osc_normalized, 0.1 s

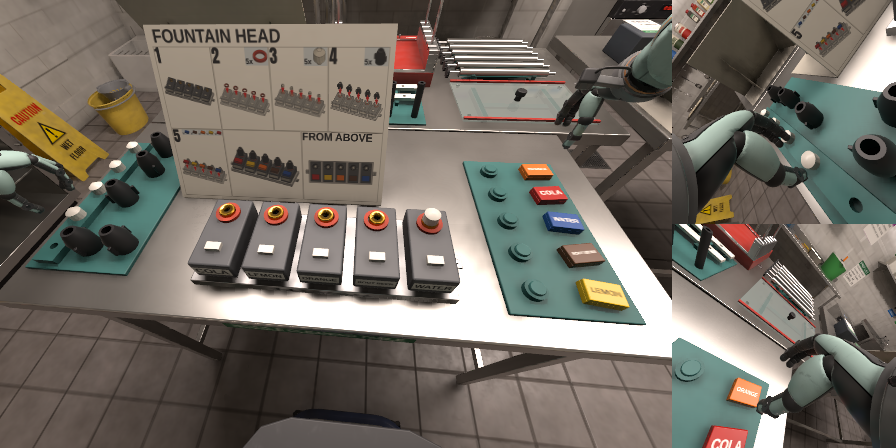R 678 -370 116, 0 0 -100, 96 -26 0, 59, tips 13 3 105, 18 75 105, 4 75 105. L 491 549 79, 0 0 -100, -98 21 0, 43, tips 13 -12 105, 18 -67 106, 3 -67 105. Base. Head 5 37. Camera 225 9 405, 59 7 -81, 9 -100 -3

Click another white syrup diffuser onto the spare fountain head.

[0.000, 0.000, 0.000, 0.000, 0.000, 0.000, -0.47, 0.000, 0.000, 0.000, 0.000, 0.000, 0.000, 0.000, 0.000, 0.000, 0.000, -0.002, -0.006, 0.000, 0.000, 0.000, -0.07, 0.000, 0.000, 0.000, 0.000, 0.000, 0.000, 0.000, 0.000, 0.000, 0.000, 0.000, 0.000, 0.000, 0.000]
